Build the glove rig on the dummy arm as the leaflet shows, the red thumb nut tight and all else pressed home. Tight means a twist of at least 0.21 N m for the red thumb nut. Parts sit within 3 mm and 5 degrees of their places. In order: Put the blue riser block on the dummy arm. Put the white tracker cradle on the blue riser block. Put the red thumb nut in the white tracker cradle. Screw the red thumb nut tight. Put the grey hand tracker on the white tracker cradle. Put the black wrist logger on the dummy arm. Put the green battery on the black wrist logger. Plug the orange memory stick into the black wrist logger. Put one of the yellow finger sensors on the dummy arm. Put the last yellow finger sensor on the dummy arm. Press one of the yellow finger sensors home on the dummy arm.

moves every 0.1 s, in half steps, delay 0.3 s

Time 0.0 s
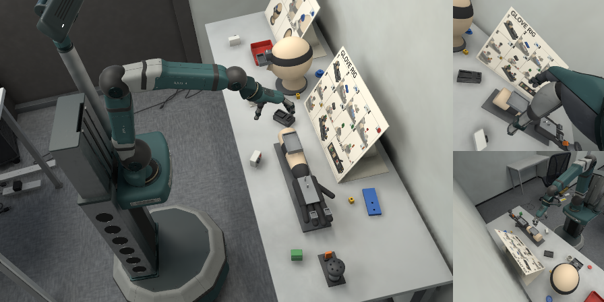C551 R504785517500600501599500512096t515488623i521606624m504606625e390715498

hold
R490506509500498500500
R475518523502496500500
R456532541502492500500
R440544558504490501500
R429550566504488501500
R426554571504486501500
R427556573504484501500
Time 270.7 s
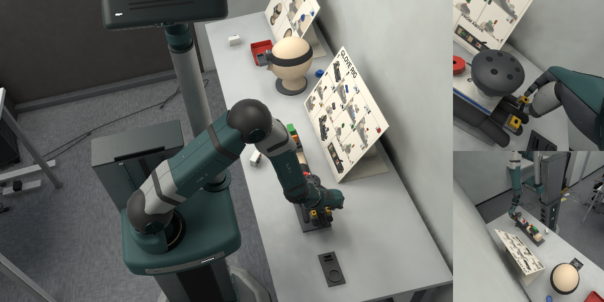C551 R541818439498599510598500518009t515530624i515563626m506544574e489682417

Rt500499500i500498499
Rt500505499i501493498m500500499
R498500500t501511496i502488495m500500497
Rt502516495i503485494
Rm500500497
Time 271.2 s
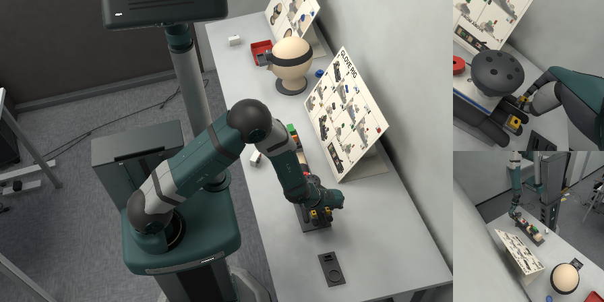C551 R542818439498599510598500518005t515531624i516558626m506544574e489682417

Ri502485494m500500497
Rm500500497
Rm500500497
Rt501515495m500500497
R498498500
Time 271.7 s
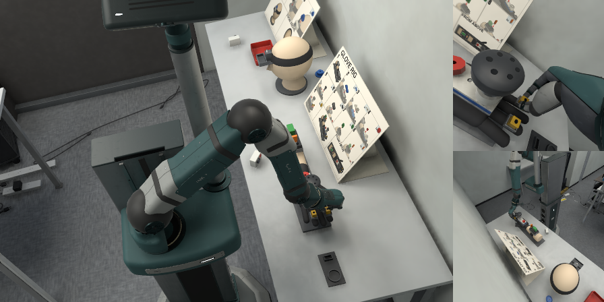C551 R541818439498599510598500518002t516533624i516557625m507544569e489682417

R498496500m500500497
R498492499
R500492498m500500497
R500492500
R500492500
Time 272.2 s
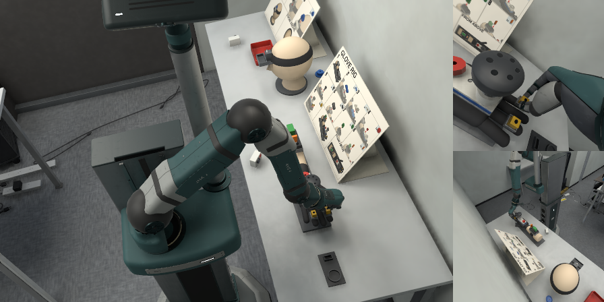C551 R541817439498599510598500518002t515533624i516557625m507544566e489682417

hold
R500498500m500501499
hold
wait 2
R500500502500502502500
R500502500
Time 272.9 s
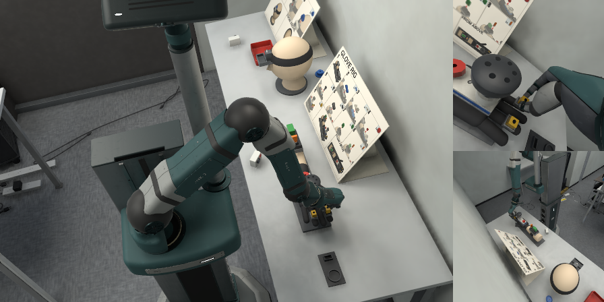C551 R541816439498599510598500518003t515533624i516557625m507545563e488680416

R500504500
R500506498
R500506500
R500508500
R500506500
hold
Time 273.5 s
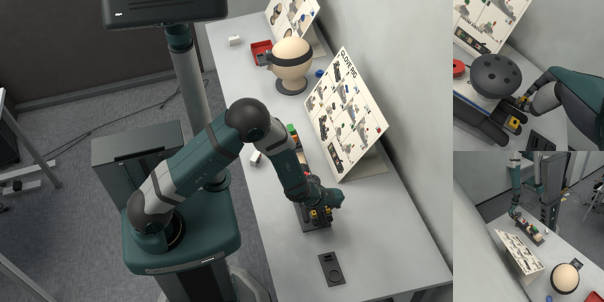C551 R541817439497599510599501517003t515533624i516557625m507545563e489681416

hold
hold
hold
hold
R500502500
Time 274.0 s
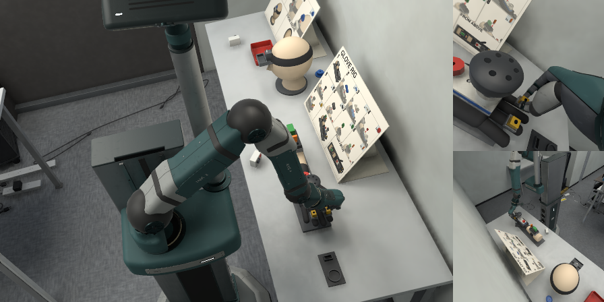C551 R542818439497599510599501517003t515533624i516557625m507545563e489682416

R500506500
R500506500
R498506500
R498508500
R498510500
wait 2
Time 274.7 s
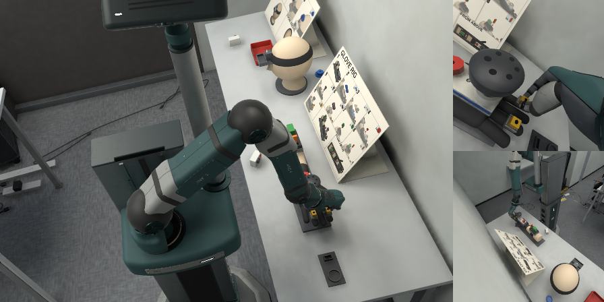C551 R542818439497599510599501517003t515534624i516557625m507545563e490683417

Rt503514496i503486495
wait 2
Rt501507498i500493498
Rt499500500i499500500
Rt499498500i499502500
Rt500496500i500504500
Rt500494500i499508500m500500502
Rt500493500i499510500m500497504
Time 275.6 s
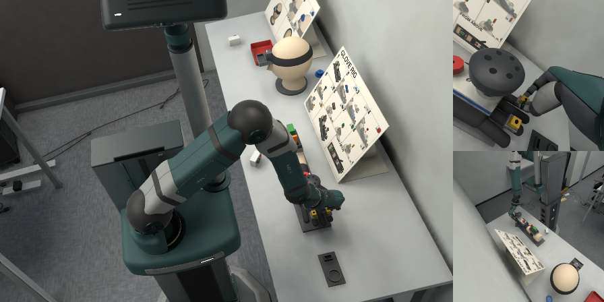C551 R542819439497599510599501517004t515533624i516558626m507545563e490683417

Rt500496501i499509500m500500505
Rt500499500i499504500m500498505
R500498500t500501500i500499500m499500506
R500496500i500498500m499500506
R500496500
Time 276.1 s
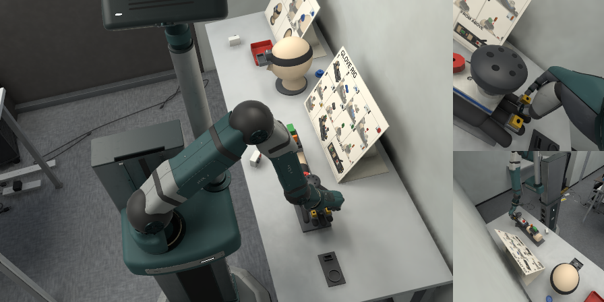C551 R542820439497599510599501517016t515525624i515568625m507544567e490683417

R498496500m500500502
R498482499m500500501
R497458497
R494434485500504500500
R486418466500508500500
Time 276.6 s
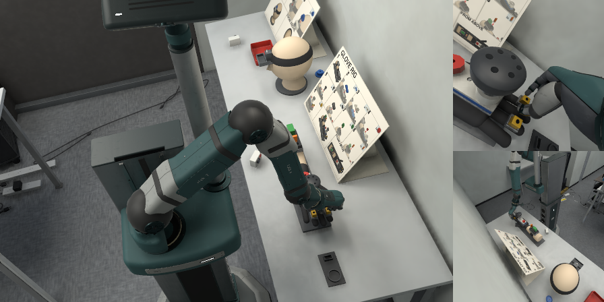C551 R541819439497599510599501517014t515526624i515567625m506543573e489682417

R478410450500510500500
R473408441500512500500
R476416442500512500500
R479436454500510500500
R487460470499506502500
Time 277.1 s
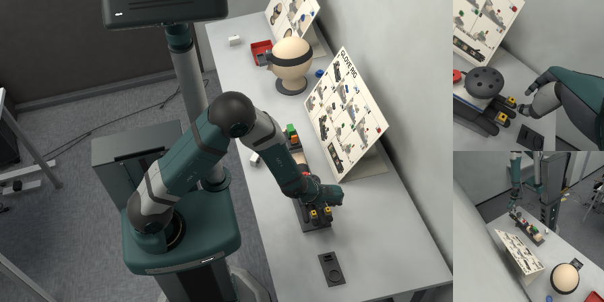C551 R539802433498599511599501513014t515526624i515567625m506543574e479669411

R494484485
hold
R501500498
hold
hold
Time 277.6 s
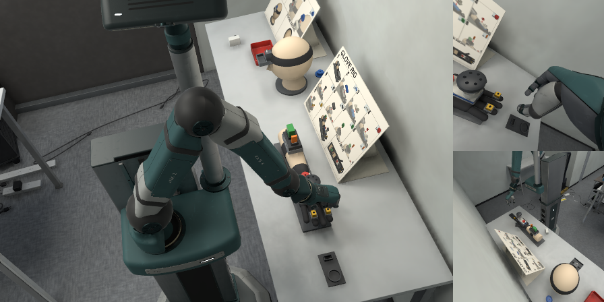C551 R534788423498599511600501506014t515526624i515567625m506543574e466658404

hold
hold
hold
hold
hold
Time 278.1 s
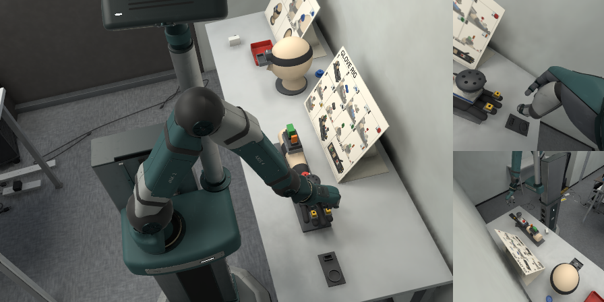C551 R534788423498599511600501506014t515526624i515567625m506543574e466658404

hold
hold
hold
hold
hold
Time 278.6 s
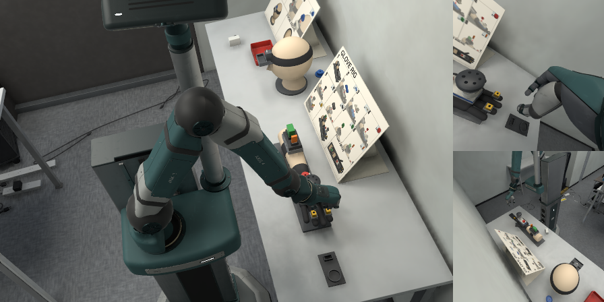C551 R534788423498599511600501506014t515526624i515567625m506543574e466658404

done
